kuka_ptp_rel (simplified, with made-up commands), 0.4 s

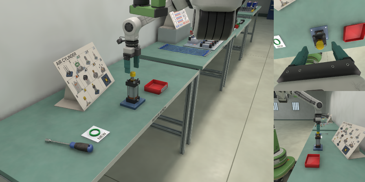R joints 52 100 -121 83 -75 61 8, 838 -126 217, 0 0 -100, 29 -96 0, 80. Torso joints 570. Base. Camera -52 676 684, 65 -61 -45, -68 -73 1

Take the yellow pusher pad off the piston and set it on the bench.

PTP_REL {A1 -0.33, A2 -2.25, A3 -1.47, A4 -1.04, A5 -1.45, A6 -1.70, A7 0.56}
GRIP(43.9)
